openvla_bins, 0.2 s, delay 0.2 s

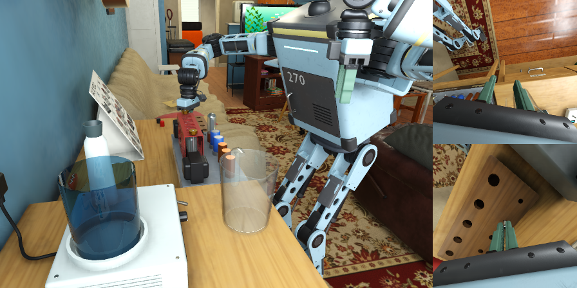R -119 -88 1304, -1 92 40, -48 34 -81, 5. L 281 -109 660, -1 92 40, -15 39 -91, 38. Base. Camera 496, 1 -92 -40

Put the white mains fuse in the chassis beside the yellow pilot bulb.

138 115 96 129 125 125 1 128 128 128 128 128 128 88 128 128 128
